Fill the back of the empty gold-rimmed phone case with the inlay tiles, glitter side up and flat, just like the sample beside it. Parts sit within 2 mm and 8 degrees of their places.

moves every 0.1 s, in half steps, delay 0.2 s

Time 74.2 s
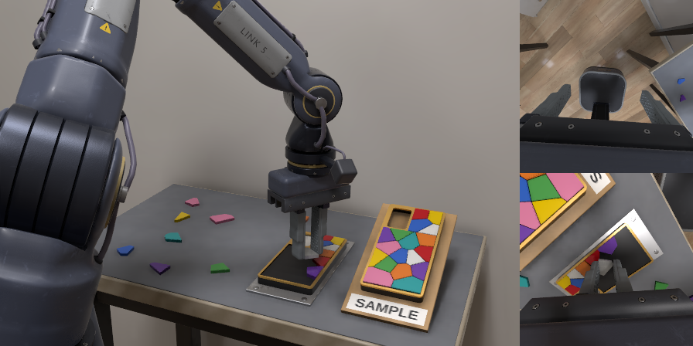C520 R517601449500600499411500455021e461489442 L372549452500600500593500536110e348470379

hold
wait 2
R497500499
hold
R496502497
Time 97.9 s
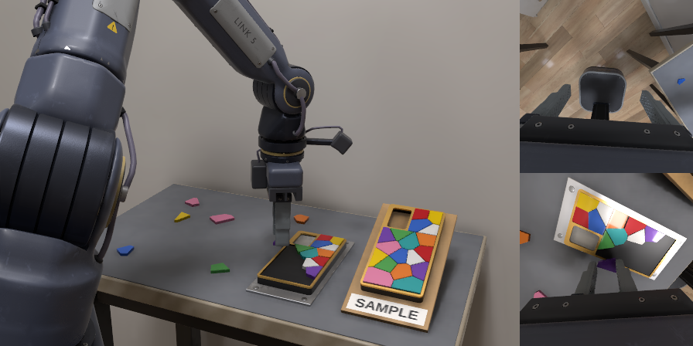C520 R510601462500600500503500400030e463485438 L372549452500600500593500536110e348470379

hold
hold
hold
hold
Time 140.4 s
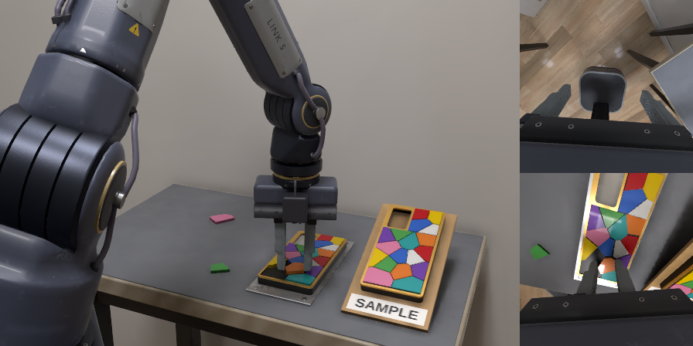C520 R512603444500600500600500491026e479477422 L372549452500600500593500536110e349470380

R504498495
hold
hold
hold
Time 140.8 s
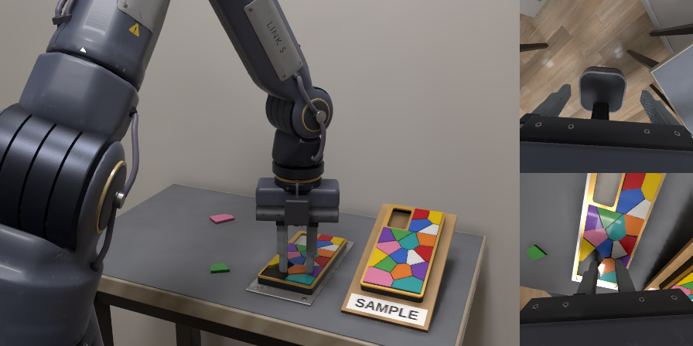C520 R513603444501600501600500491026e478478423 L372549452500600500593500536110e348470380

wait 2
R499496498
R499494498500500500514
R499494498500500500504
hold
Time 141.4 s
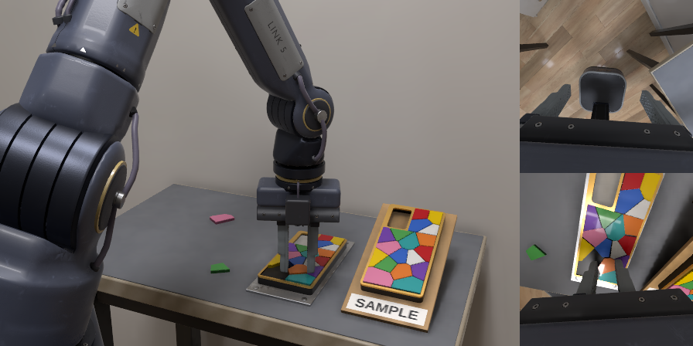C520 R513603444500600500600500491026e478477423 L372549452500600500593500536110e349470380

hold
hold
hold
hold
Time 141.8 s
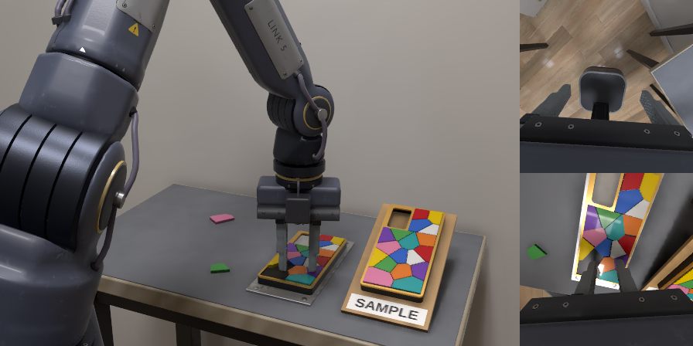C520 R513603444500600500600500491030e478477423 L372549452500600500593500536110e349470380

hold
R499490498
R497482499500498500507
R483476502500490500500
R465476507500480500500
R438482515500464500500
R418492521500452500500
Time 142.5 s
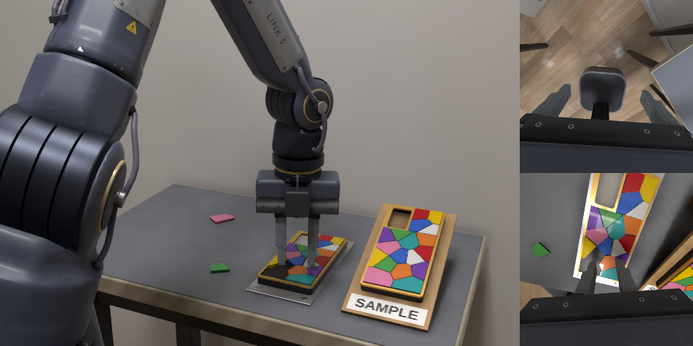C520 R510599445500600500600500496030e476474419 L372549452500600500593500536110e349470380

R408504524500448500500
R410514523500448500500
R426524519500456500500
R447530515500468500500
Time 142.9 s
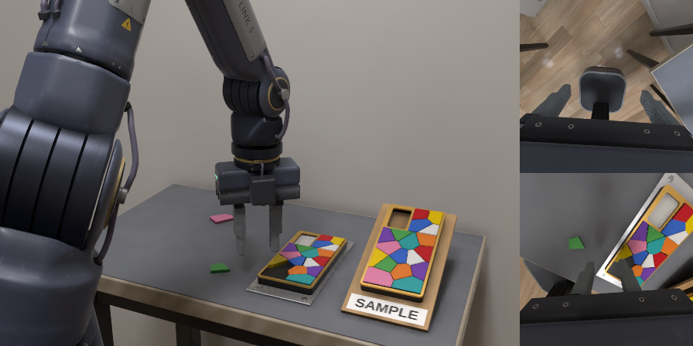C520 R493599450500600500595500530037e471472419 L372549452500600500593500536110e349470380

R468530508501480502500
R485522501
R495510498
hold
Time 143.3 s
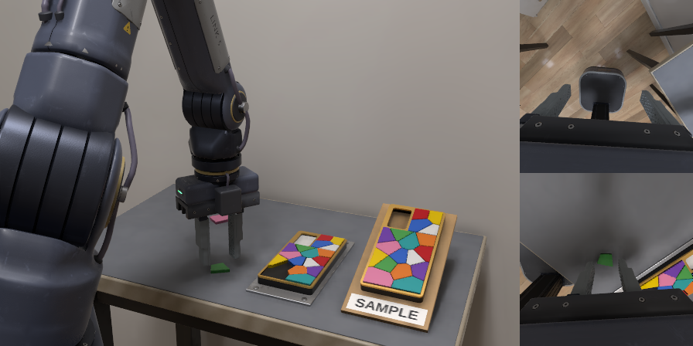C520 R484605453500600500587500549037e469476424 L372549452500600500593500536110e349470380

hold
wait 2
R499502498500498500500
R499506498
R500506500
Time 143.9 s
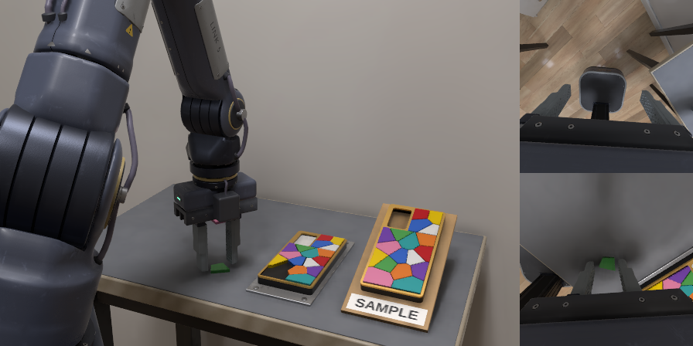C520 R483606453500600500587500549037e469476425 L372549452500600500593500536110e349470380

R500504500
R499502498
hold
hold
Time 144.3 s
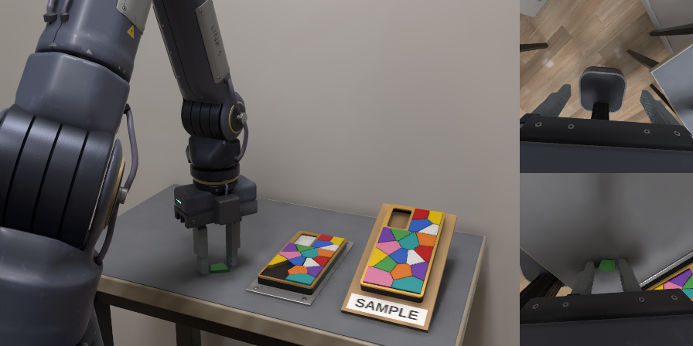C520 R483607453500600500587500550037e470477426 L372549452500600500593500536110e349470380

R501498497500500500483
hold
hold
hold
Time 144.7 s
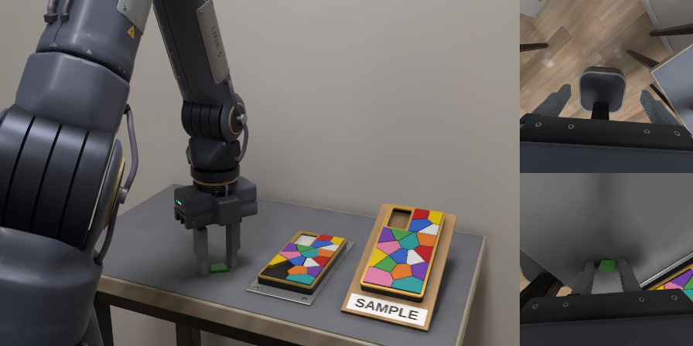C520 R484608453500600500587500550037e470477426 L372549452500600500593500536110e349470380

hold
hold
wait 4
R501486497502508499500
R505476497502520499500
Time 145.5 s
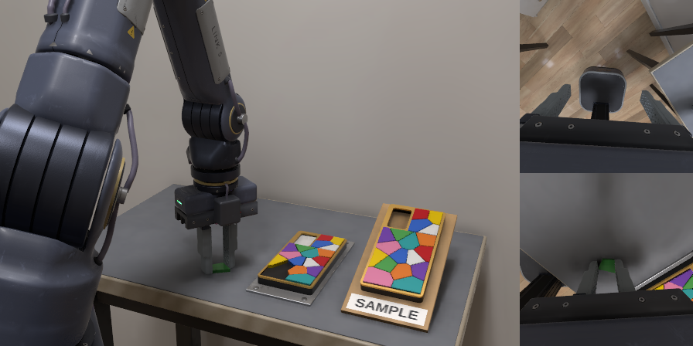C520 R484608453500600500587500550026e470477426 L372549452500600500593500536110e349470380

R511472494500540500500
R520472494500562500500
R524476494500580500500
R526480493500588500500e476496501
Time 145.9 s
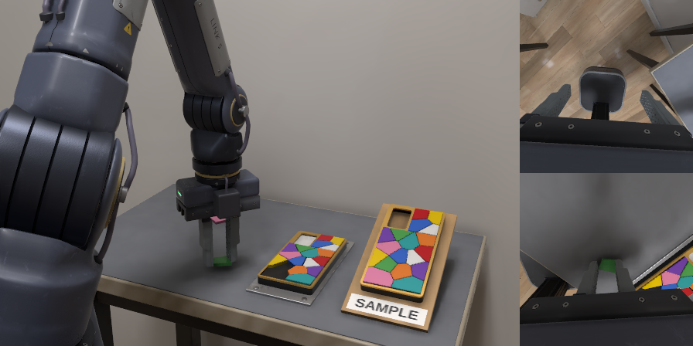C520 R485603453500600501595500531026e468474422 L372549452500600500593500536110e349470380

R528486492500592500500
R528488492500594500500
R529492491500594500500
R529494491500592500500
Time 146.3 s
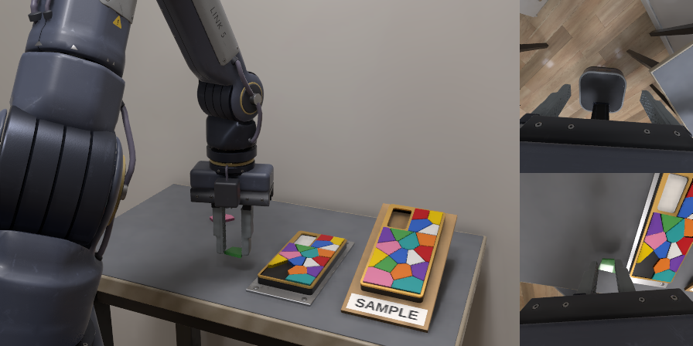C520 R491600451500600501594500467026e464474423 L372549452500600500593500536110e349470380

R529496491500592500500
R528496492500592500500
R530498493502594499500
R532498492502594499500e480522531
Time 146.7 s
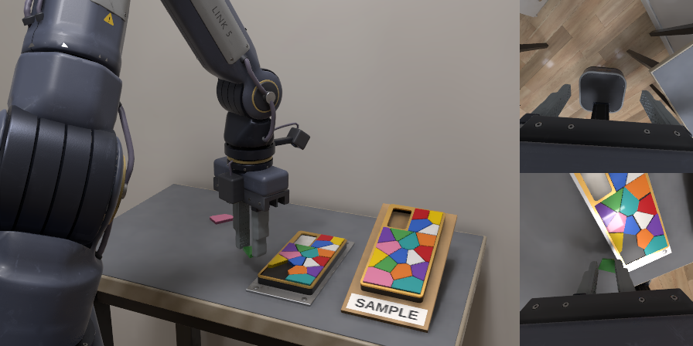C520 R498599450500600500552500415026e460476427 L372549452500600500593500536110e349470380

R533502489500594500500e480526535
R528504490500592500500e484528538
R525506491502582499500e491528534
R520508494502568499500
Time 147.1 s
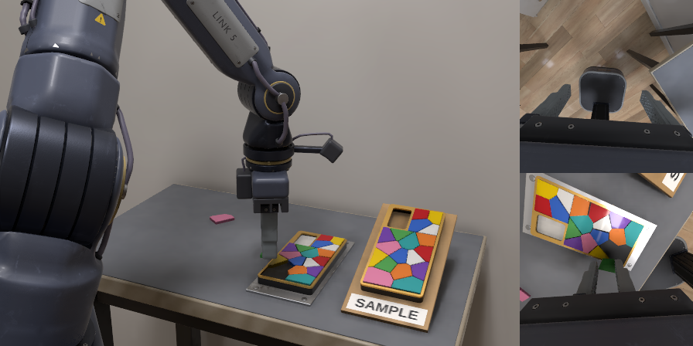C520 R504599449500600500487500401026e457481434 L372549452500600500593500536110e349470379

R513512495500546500500
R507512496500528500500
hold
R501500497502504499500
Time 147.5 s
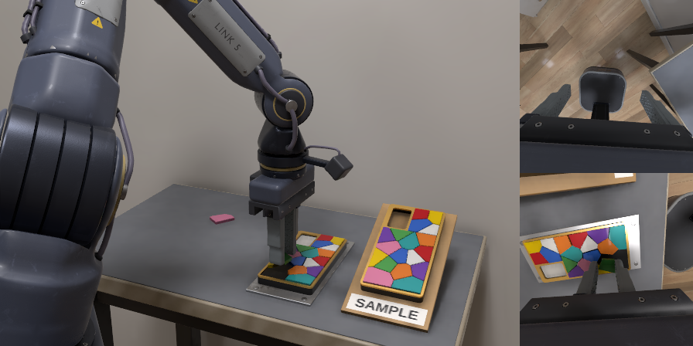C520 R508602448501600500446500416026e456485439 L372549452500600500593500536110e349470380

hold
hold
hold
hold
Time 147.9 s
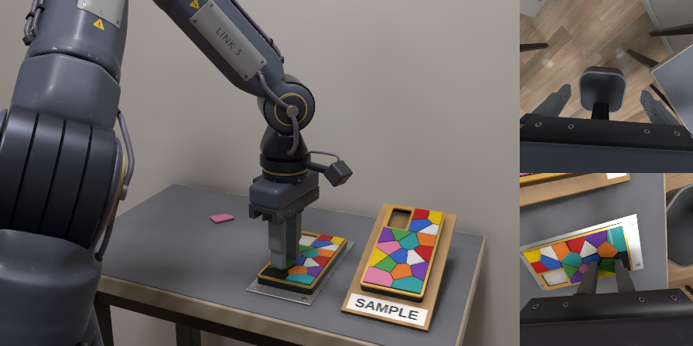C520 R509602448501600501443501418026e457485439 L372549452500600500593500536110e348470379

R497500499
R497502499
R499504498
hold
R500500500
R501498502
